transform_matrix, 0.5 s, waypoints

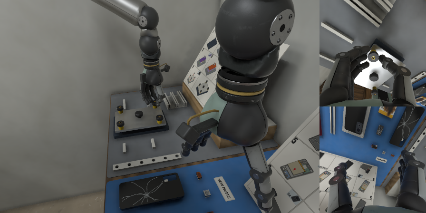R 398 -220 193, 0 0 -100, 0 100 0, 126, tips 0 -75 145, 23 74 147, 0 74 147, -23 74 147. L 542 238 70, 0 0 -100, 12 -99 0, 26, tips 0 23 145, 23 -14 145, 0 -21 146, -23 -14 145. Base. Camera 188 -349 464, 46 71 -53, 82 -57 -5
right matrix: -1.000 0.000 -0.002 0.398 0.000 1.000 0.001 -0.220 0.002 0.001 -1.000 0.193; gripper: 0.126; thumb: 0.000 -0.075 0.145; index: 0.023 0.074 0.147; middle: 0.000 0.074 0.147; ring: -0.023 0.074 0.147
left matrix: 0.993 0.118 0.001 0.542 0.118 -0.993 0.002 0.238 0.001 -0.002 -1.000 0.070; gripper: 0.026; thumb: 0.000 0.023 0.145; index: 0.023 -0.014 0.145; middle: 0.000 -0.021 0.146; ring: -0.023 -0.014 0.145
base: 0.000 0.000 0.000

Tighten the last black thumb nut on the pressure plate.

right matrix: -1.000 0.000 -0.003 0.398 0.000 1.000 0.001 -0.220 0.003 0.001 -1.000 0.193
left matrix: 0.264 0.965 -0.005 0.542 0.965 -0.264 0.004 0.238 0.003 -0.006 -1.000 0.070; gripper: 0.031; thumb: 0.000 0.026 0.144; index: 0.023 -0.022 0.146; middle: 0.000 -0.023 0.146; ring: -0.023 -0.022 0.146
